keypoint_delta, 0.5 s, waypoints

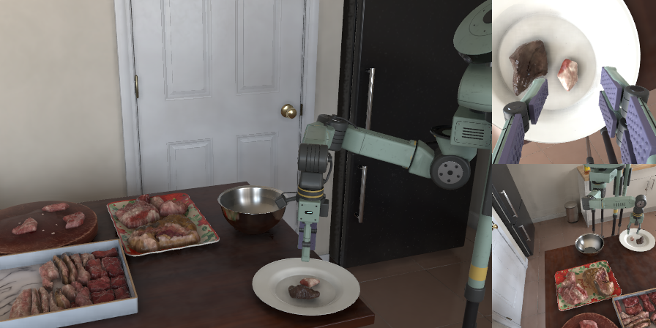R 157 711 1328, -3 100 0, 15 0 99, 53. Camera 814, 0 34 94, 100 -1 0

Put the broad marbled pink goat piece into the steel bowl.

R431459567459496497460494520
